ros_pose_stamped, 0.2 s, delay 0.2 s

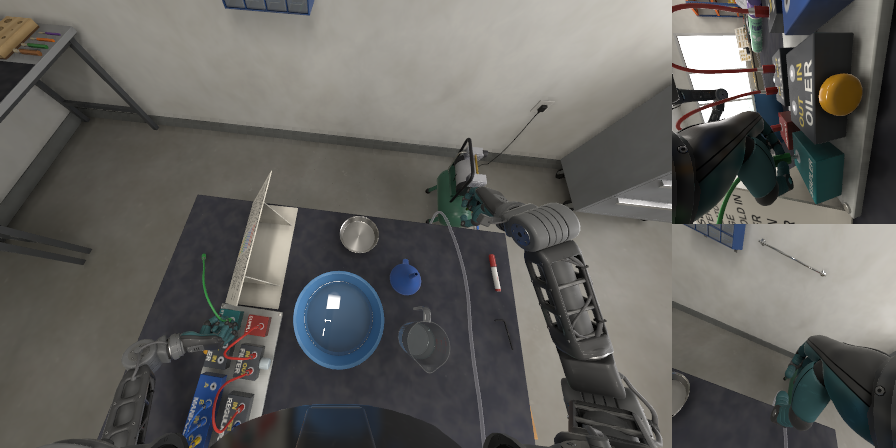R 470 -348 290, 4 16 -99, 97 -24 0, 12, tips 17 28 107, 17 66 107, 7 44 74, -10 41 66. L 198 339 68, 77 -36 -53, 43 90 0, 1, tips 17 -36 106, 18 -59 108, 6 -45 63, -10 -43 56. Base. Head 0 69. Camera 216 0 856, 36 0 -93, 0 -100 0
right_pose: {position: {x: 0.4698, y: -0.3479, z: 0.2903}, orientation: {x: -0.786, y: -0.613, z: -0.066, w: 0.049}}
right_gripper: {position: 0.0121}
right_thumb: {thumb_x: 0.0173, thumb_y: 0.0279, thumb_z: 0.1066}
right_index: {index_x: 0.0174, index_y: 0.0663, index_z: 0.1074}
right_middle: {middle_x: 0.0065, middle_y: 0.0436, middle_z: 0.0742}
right_ring: {ring_x: -0.0102, ring_y: 0.0405, ring_z: 0.0657}
left_pose: {position: {x: 0.1984, y: 0.3394, z: 0.0682}, orientation: {x: 0.192, y: 0.853, z: -0.107, w: 0.473}}
left_gripper: {position: 0.0011}
left_thumb: {thumb_x: 0.0169, thumb_y: -0.0361, thumb_z: 0.1057}
left_index: {index_x: 0.0182, index_y: -0.0591, index_z: 0.1077}
left_middle: {middle_x: 0.0063, middle_y: -0.0453, middle_z: 0.0628}
left_ring: {ring_x: -0.0103, ring_y: -0.0430, ring_z: 0.0560}
base: {forward: 0.0000, left: 0.0000, turn_left: 0.000}
head: {pan: 0.000, tilt: 1.200}

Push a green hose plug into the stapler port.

right_pose: {position: {x: 0.4693, y: -0.3475, z: 0.2902}, orientation: {x: -0.786, y: -0.613, z: -0.066, w: 0.049}}
right_gripper: {position: 0.0116}
right_thumb: {thumb_x: 0.0173, thumb_y: 0.0280, thumb_z: 0.1066}
right_index: {index_x: 0.0172, index_y: 0.0662, index_z: 0.1073}
right_middle: {middle_x: 0.0065, middle_y: 0.0437, middle_z: 0.0743}
right_ring: {ring_x: -0.0102, ring_y: 0.0407, ring_z: 0.0649}
left_pose: {position: {x: 0.1964, y: 0.3405, z: 0.0670}, orientation: {x: 0.193, y: 0.854, z: -0.106, w: 0.472}}
left_gripper: {position: 0.0000}
left_thumb: {thumb_x: 0.0195, thumb_y: -0.0521, thumb_z: 0.0962}
left_index: {index_x: 0.0221, index_y: -0.0421, index_z: 0.0966}
left_ring: {ring_x: -0.0103, ring_y: -0.0430, ring_z: 0.0561}
base: {forward: 0.0000, left: 0.0000, turn_left: 0.001}
